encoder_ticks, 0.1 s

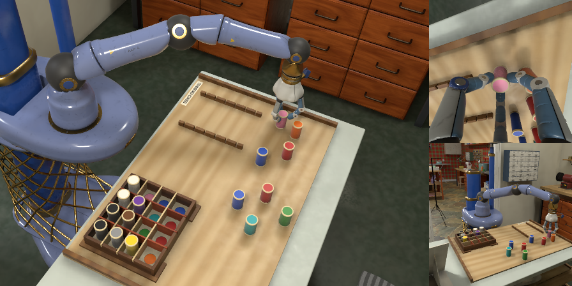R joints -43 68 -44 40 40 81 61, 621 311 62, 1 0 -100, 70 -72 0, 28, tips 0 -22 146, 18 11 146, -20 12 146. Torso joints 467. Base. Camera 849 -806 1172, -25 61 -75, 90 43 6
1563,2816,1549,2507,2508,2975,2747,28,0,-22,146,18,11,146,-20,12,146,467,0,0,2048

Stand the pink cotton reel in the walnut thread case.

1563,2816,1549,2505,2508,2976,2747,12,0,-4,137,-4,-2,132,3,-2,133,467,0,0,2048
